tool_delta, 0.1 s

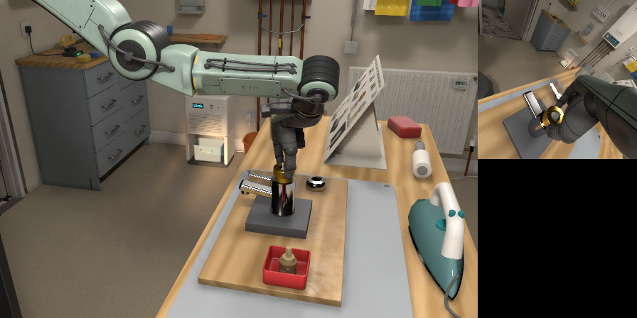R 103 446 928, 0 100 0, -19 0 98, 26, tips 19 25 149, 19 87 150, 8 54 76, -13 51 67. Base. Camera 607, 0 42 91, 100 0 0

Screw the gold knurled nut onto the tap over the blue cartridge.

R500501500500500498485t501516497i502483497m500500500r500500500 B500500500
